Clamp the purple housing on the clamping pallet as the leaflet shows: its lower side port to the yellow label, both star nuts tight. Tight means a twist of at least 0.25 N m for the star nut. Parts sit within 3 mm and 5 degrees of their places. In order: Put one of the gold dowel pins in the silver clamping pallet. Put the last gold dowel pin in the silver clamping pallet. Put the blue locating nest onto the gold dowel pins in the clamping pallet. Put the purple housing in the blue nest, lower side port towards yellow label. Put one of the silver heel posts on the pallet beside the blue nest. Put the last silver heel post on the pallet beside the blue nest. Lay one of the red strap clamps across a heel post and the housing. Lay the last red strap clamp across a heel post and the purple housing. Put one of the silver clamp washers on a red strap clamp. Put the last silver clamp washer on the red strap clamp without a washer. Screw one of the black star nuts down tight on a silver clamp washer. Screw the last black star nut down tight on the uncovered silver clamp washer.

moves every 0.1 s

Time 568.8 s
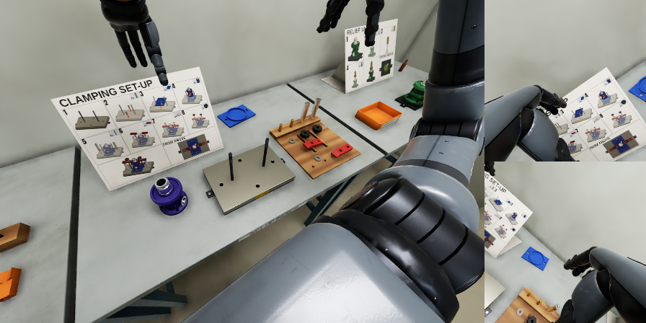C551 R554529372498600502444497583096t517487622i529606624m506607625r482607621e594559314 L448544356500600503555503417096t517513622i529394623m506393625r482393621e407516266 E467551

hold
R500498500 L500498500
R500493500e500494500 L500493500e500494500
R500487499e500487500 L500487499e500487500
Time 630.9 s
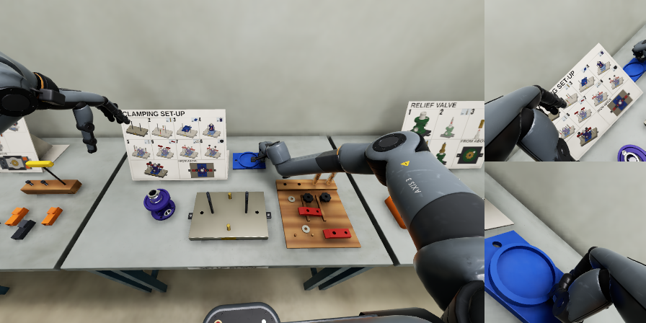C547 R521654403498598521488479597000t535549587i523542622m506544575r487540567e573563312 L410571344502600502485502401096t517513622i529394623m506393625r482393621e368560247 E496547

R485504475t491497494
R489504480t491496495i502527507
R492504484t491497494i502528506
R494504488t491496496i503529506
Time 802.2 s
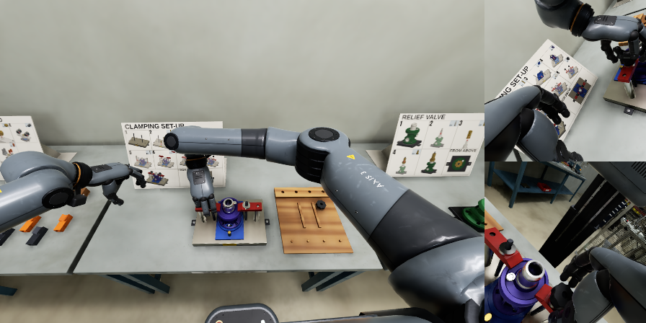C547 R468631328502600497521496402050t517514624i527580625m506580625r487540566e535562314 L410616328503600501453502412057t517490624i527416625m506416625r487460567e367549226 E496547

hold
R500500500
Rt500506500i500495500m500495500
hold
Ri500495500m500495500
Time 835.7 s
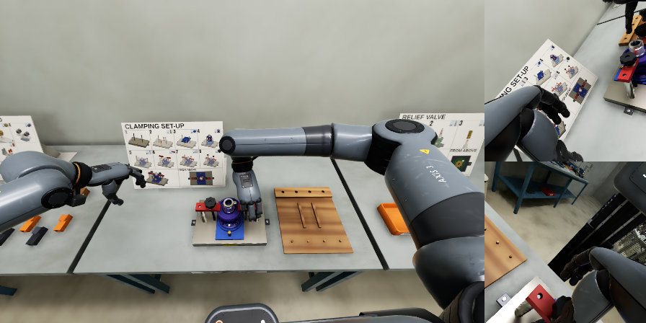C547 R503631325502600496521496402072t517495624i527584625m506583625r487540566e569557314 L410616328503600501454502411057t517490624i527416625m506416625r487460567e367549226 E496547

R489498514t500503501i500499500m500499500e484502504
R495498508t500512501i500496499m500497499r500500498e492500502
R499499502t500505500i500498500m500499500r500500501 L501500500
Rt500507499m500499500r500500501 L501500500
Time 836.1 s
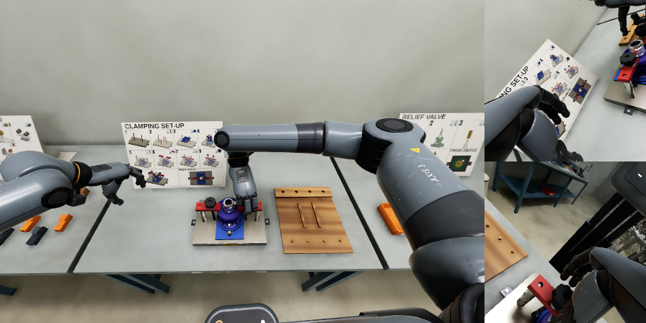C547 R500630328502600497521496402061t517503624i527581625m506581624r487540566e565557315 L410616328503600501454502411057t517490624i527416625m506416625r487460567e367549226 E496547

Rt500506499
Rt500509499
Rt500503500i500498500m500497500
Ri500501500m500500501
Rt500502500i500499500m500499500
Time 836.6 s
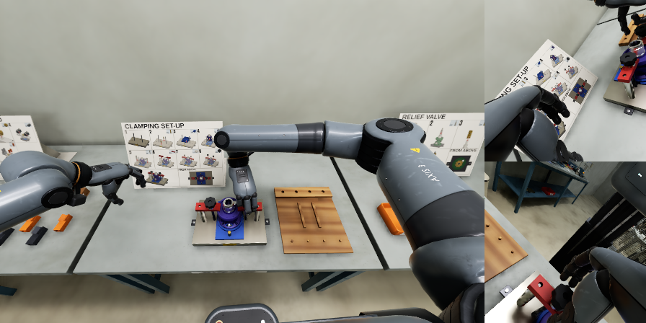C547 R500630328502600497521496402054t517509624i527580625m506580625r487540567e565557315 L410616328503600501454502411057t517490624i527416625m506416625r487460567e367549226 E496547

R498501499t500504500i500501500m500501500
R497502498
Rm500501500
hold
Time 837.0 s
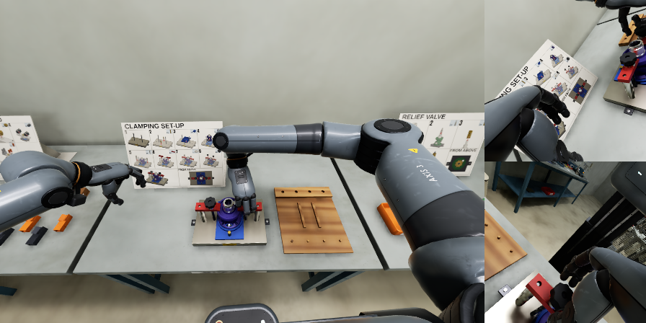C547 R499631328502600497521496402052t517512624i527581625m506581625r487540567e565558315 L410616328503600501454502411057t517490624i527416625m506416625r487460567e367549226 E496547

hold
Rt500503500i500497500m500496500
Rt500505500i500495500m500495500
Rm500495500
Rt500504500i499495500m500495500
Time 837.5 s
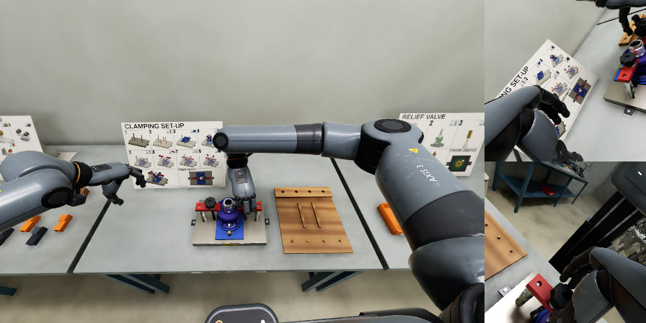C547 R499631328502600497521496402043t517516624i526577625m506576625r487540567e565558315 L410616328503600501454502411057t517490624i527416625m506416625r487460567e367549226 E496547

Rt500504500i499494500m500495500
Rt500504500i499494500m500495500
Rt500504500i499494500m500495500
Rt500505500i500499500m500495500
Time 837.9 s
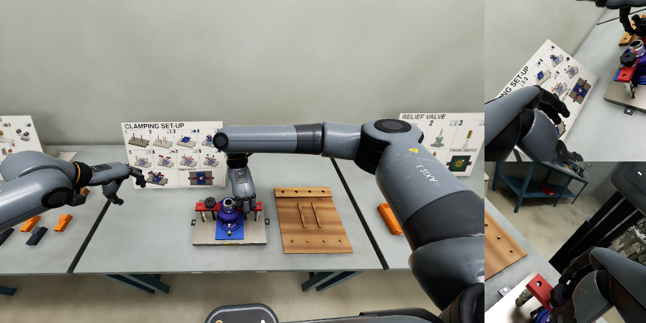C547 R499631328502600497521496402033t517521624i526571625m506570625r487540567e565558315 L410616328503600501454503411057t517490624i527416625m506416625r487460567e367549226 E496547

Rt500501500m500495500
Rt500508498i500494498m500497498r500500499
Rt501521495i499487497m500491496r500500497
Rt502524493i499486496m500490495
Rr500500497
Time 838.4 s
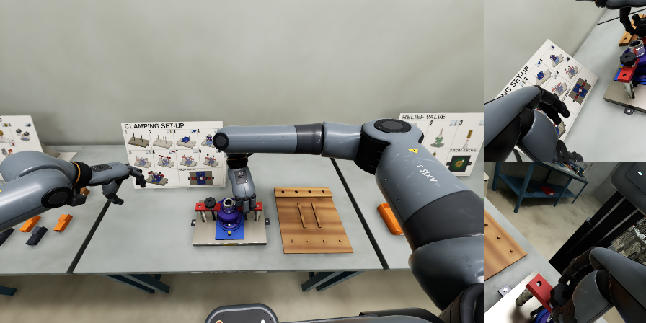C547 R499631328502600497521496402029t517523623i526570625m506568624r487540564e565558315 L410616328503600501454502411057t517490624i527416625m506416625r487460567e367549226 E496547

Rt503526492i499485496m500488496r500500497
Rt503528490i499483495m500487495r500500497
Rt504531489i498482495m500486495r500500497
Rr500500497
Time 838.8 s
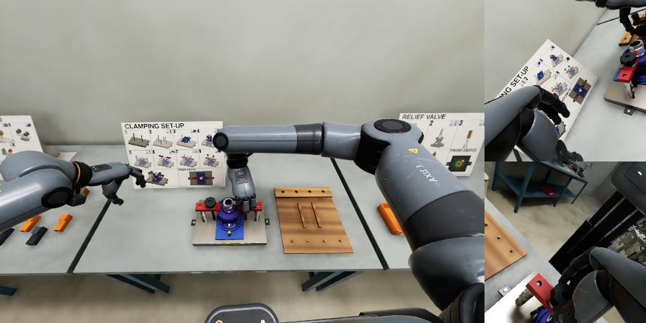C547 R499631328502600497521496402028t517524623i526569625m506568624r487540561e565558315 L410616328503600501454502411057t517490624i527416625m506416625r487460567e367549226 E496547

R500499500500505500500
R501500500500525500500r500501497
R501500499501545500500e533498491
R500500499501553500500
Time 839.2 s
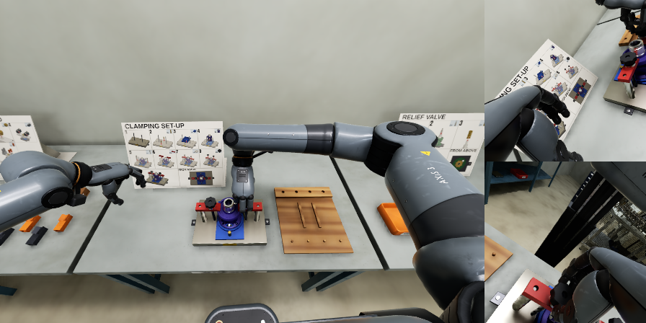C547 R499631328501600497485497401028t516524623i526569625m506568624r487541557e572558313 L410616328503600501454503411057t517490624i527416625m506416625r487460567e367549226 E496547

R500500499500549501500t505531489r500501499
R499499499500529501500e524495490
R499499500500510500500
hold
